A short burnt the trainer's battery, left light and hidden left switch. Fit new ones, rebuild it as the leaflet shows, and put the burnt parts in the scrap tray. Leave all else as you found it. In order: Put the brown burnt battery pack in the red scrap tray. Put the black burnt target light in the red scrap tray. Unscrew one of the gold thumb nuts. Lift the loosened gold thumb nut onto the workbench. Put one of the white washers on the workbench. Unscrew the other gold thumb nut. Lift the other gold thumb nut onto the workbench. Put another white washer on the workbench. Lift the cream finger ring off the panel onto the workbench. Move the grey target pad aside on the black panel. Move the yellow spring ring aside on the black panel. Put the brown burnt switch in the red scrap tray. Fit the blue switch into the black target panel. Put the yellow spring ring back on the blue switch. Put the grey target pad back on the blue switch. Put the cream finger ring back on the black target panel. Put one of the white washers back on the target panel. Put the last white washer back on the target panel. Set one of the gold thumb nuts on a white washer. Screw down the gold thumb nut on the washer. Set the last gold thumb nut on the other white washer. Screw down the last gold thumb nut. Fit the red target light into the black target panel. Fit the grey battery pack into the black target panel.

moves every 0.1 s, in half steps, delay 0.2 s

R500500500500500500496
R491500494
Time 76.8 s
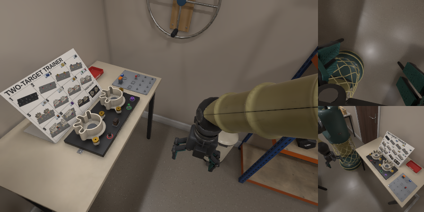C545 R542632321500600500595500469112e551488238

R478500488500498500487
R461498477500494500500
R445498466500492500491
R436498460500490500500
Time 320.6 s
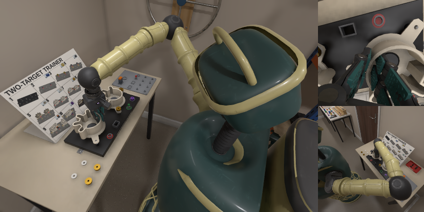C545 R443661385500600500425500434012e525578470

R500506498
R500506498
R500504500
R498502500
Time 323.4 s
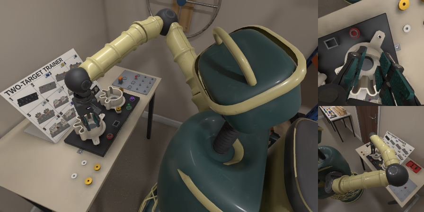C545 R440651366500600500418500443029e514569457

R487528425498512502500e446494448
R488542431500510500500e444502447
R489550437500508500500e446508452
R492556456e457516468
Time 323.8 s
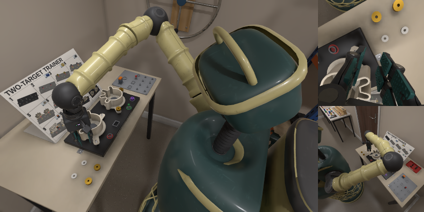C545 R437654349500600500412500452032e502565445

R496560479e468524484
R497562491e473528493
R497560493e475526493
R499546494e483520495
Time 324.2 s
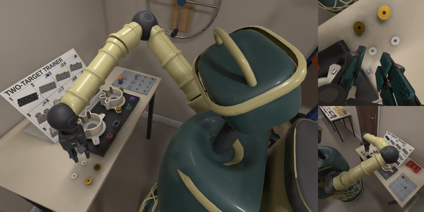C545 R435667339500600501411501455032e491569437

R500528498
R502520500
R502520500
R500516500
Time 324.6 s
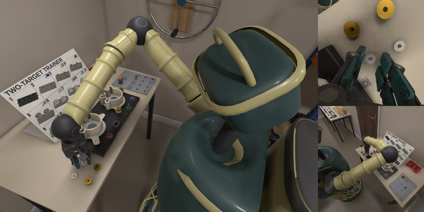C545 R434677338500600500411500455032e487573435

R500508500
R500502500
hold
hold
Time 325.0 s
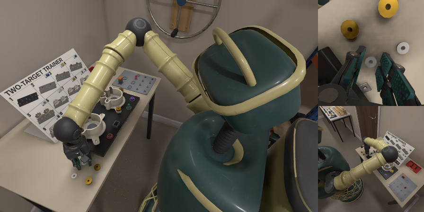C545 R434680338500600500411500455032e486574435

R500500500500500500490
R500500500500500500490
R500500500500500500473
hold
hold
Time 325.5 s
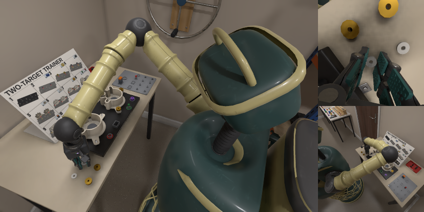C545 R434680338500600500411500455022e486574435

hold
hold
hold
R500492498
R500484498
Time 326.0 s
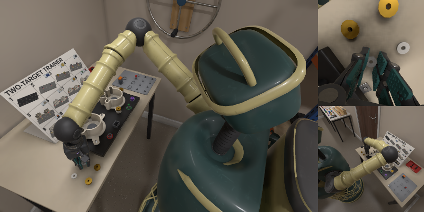C545 R434680338500600500411500455018e486574435

R502472500
R501462504e515488509
R508452512e523484516
R513448519e533478520
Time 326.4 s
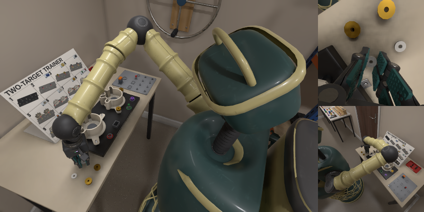C545 R435676338500600500411500455018e488572435

R517452527e538480527
R522464536e541486534
R522472545e546490539
R524478549e548496541
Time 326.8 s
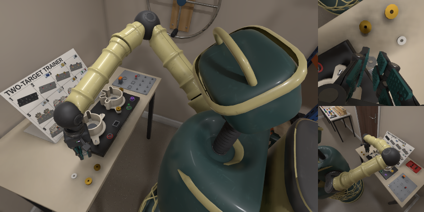C545 R438665343500600500411500455018e494568440

R522484549e544498538
R519492544e537500533
R512500535e526504525
R505508527e517508519
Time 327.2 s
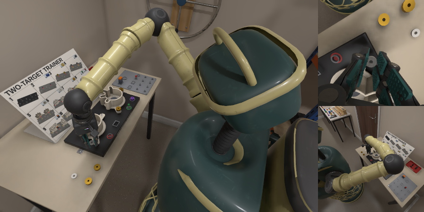C545 R443661354500600500411500455018e505567449

R501514514
R499514504
R500510498
R500508498
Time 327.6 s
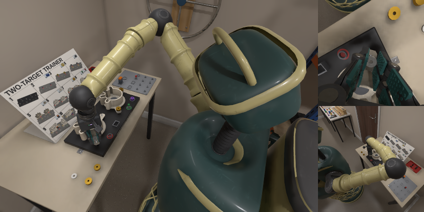C545 R444663359500600500411500455018e509568453

hold
hold
hold
hold
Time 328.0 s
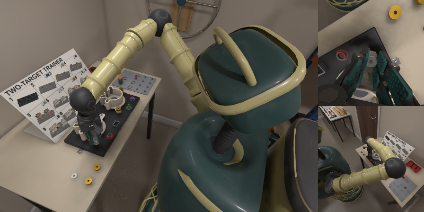C545 R444664358500600500411500455018e508569453

R500502500
R500506500
R502508500
R502508500
R500508498
R500508498
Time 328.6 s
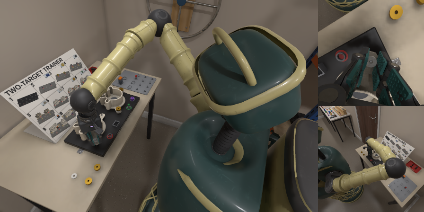C545 R444666359500600500411500455018e508569453

R500508500
R500506500
R498506500
R498506500
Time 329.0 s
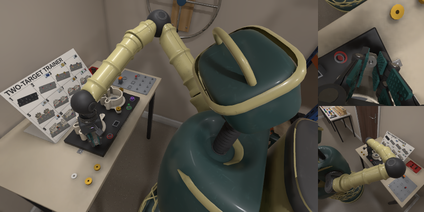C545 R444667358500600500411500455018e507570453

R500504500
hold
hold
hold
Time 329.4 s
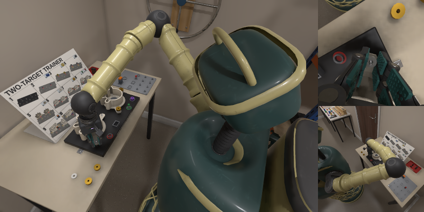C545 R444668358500600500411500455018e507570453

R500500498500500500515
R500500498500500500512
hold
hold
hold
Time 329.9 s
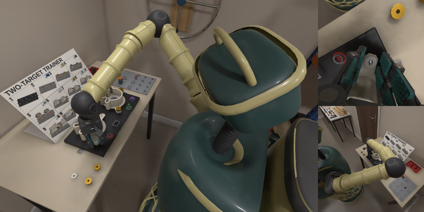C545 R444668358500600500411500455031e507570453

hold
R500494500
R500486500
R500478500e508496503
R498472498e508494501
R497468485500504500500e500486490
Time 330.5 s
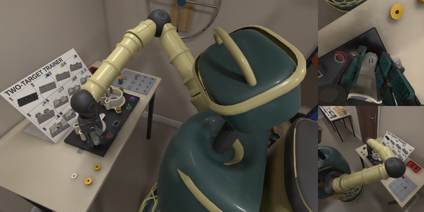C545 R444666358500600500411500455031e507569453

R495468469500510500500e490480476
R489480457500516500500e478478466
R484492452500522500500e469480458
R478504451500526500500e464482453
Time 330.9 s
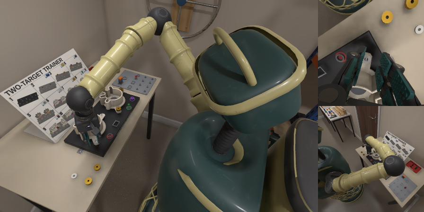C545 R443660354500600500408500460031e507566451

R478510451500530500500e464486453
R478512453500532500500e464488453
R478512453500530500500e466488451
R476510453500530500500e468488450
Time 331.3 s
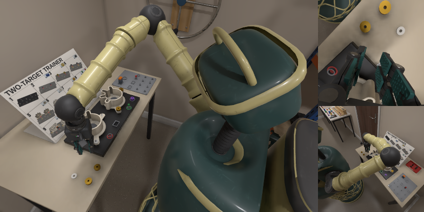C545 R439661343500600500402500480031e500562440

R476510451500530502500e470488450
R478510451500530502500
R479514456500528500500
R482526464498522500500
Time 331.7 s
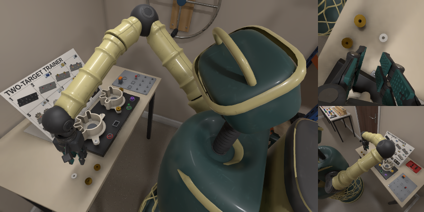C545 R433663333500600500400500503031e492560429

R488540476498514502500
R493544482500510502500e473516479
R493542482500510500500
R492532486500508500500
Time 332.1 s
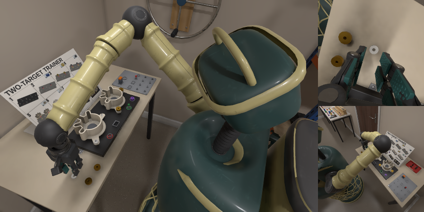C545 R430670326500600500402500518031e486559419

R495520493
R501508496
hold
R500500500
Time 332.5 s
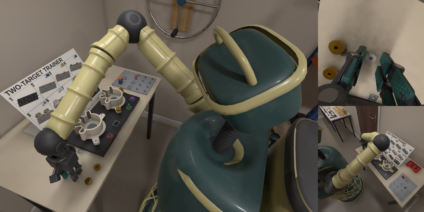C545 R429676323500600500403500523031e481562415

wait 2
R500502500
R500506500
R500508500
R500510500
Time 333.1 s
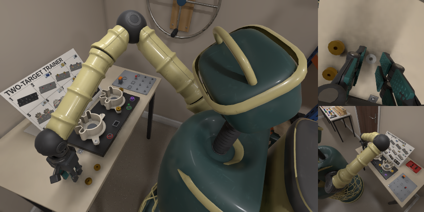C545 R429677323500600500403500523031e481562415

R500512500
R500512500
R500508500
R500504500
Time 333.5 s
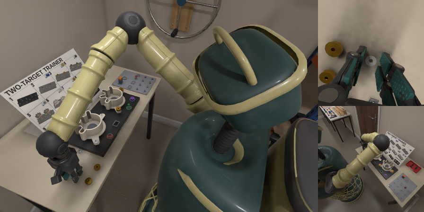C545 R429679323500600500403500523031e480563415

R500502500
hold
hold
R500500500500502500490
R500500500500502500490
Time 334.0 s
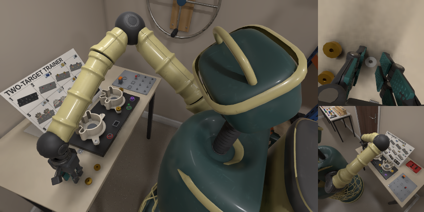C545 R429680323500600500403500523031e480563414

R500500500500500500473
hold
hold
hold
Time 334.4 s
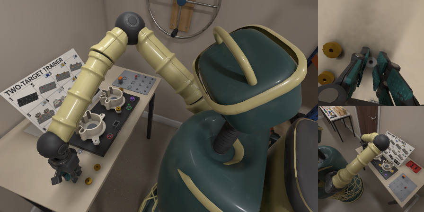C545 R429680323500600500403500523019e480563414

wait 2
R502492500
R502482502e508498510
R503466507e516492515
R504454513e523484518
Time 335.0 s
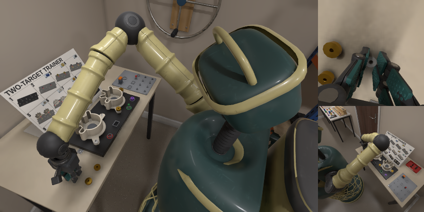C545 R429680323500600500403500523018e480563415

R508444526e535476531
R511438541e546474541
R514434547e551474546
R514436549e551478546
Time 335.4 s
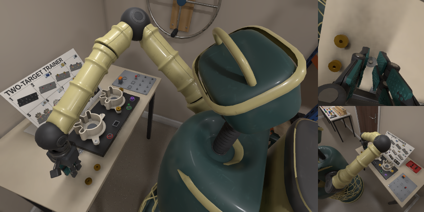C545 R430668328500600500403500523018e489558422

R515444553e552484548
R515456564e552490552
R517470574e555496557
R516480580e555502557
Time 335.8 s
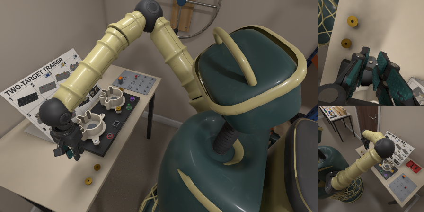C545 R433656338500600500403500523018e497555430

R516488582e553506556
R512492581e551510554
R510498579e548514551
R508500581e548516549
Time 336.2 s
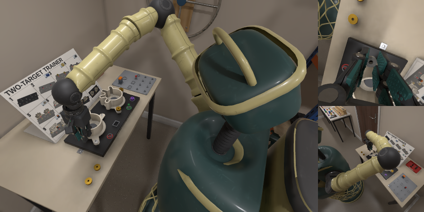C545 R437651355500600500403500523018e510555443

R508498581e549516545
R508498581e551516544
R508498583e551518544
R508500583e549520541
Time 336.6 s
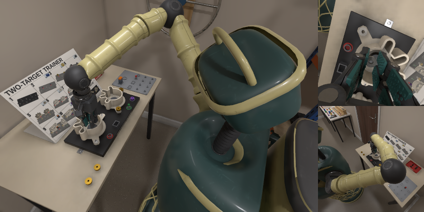C545 R439651373500600499403500523018e521559454

R509508575e542520536
R507514564e533520530
R506522546
R505528531
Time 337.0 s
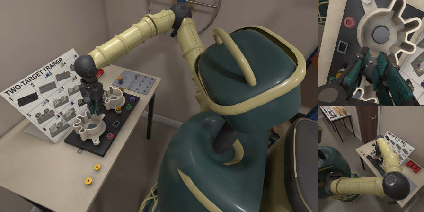C545 R441651391500600499403500523018e532564464

R501530514
R500528502
R500530498
R500530500
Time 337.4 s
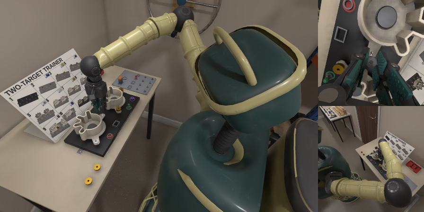C545 R442657399500600500403500523018e535567468

R500522500e493514505
R498512500
R500506500
hold
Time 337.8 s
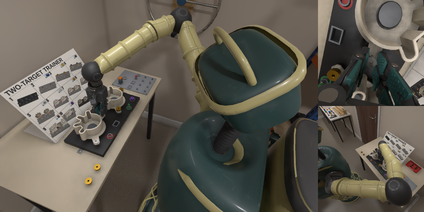C545 R442663399500600500403500523018e533569468

hold
hold
R498500498
R498502498
R498506500
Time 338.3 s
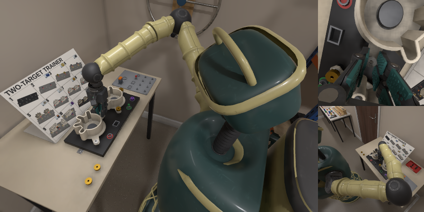C545 R442664399500600500403500523018e533570468

R500508500
R500508498
R500508498
R500508500
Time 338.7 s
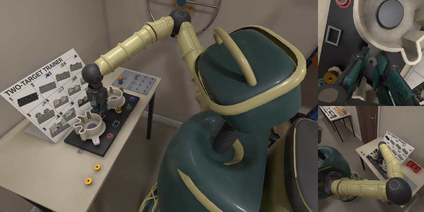C545 R441665399500600500403500523018e532570468

R500508500
R500508500
R500508500
R500506500
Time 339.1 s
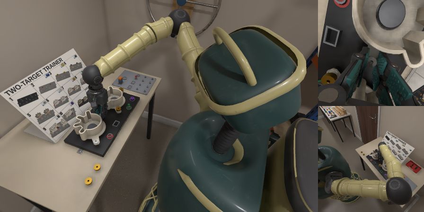C545 R441667399500600500403500523018e532571468

hold
hold
hold
R500500500500500500514
R500500500500500500512
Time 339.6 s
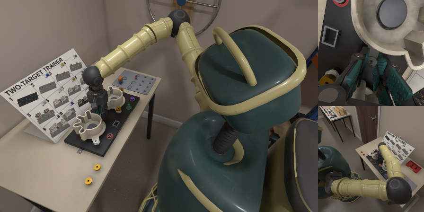C545 R441668399500600500403500523018e531571468

hold
hold
hold
hold
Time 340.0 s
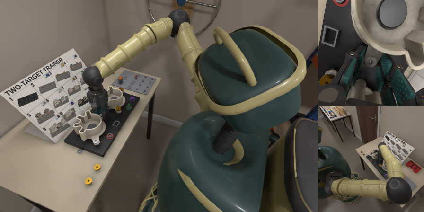C545 R441668399500600500403500523032e531571468

hold
hold
R500494498
R500486498
R500470498
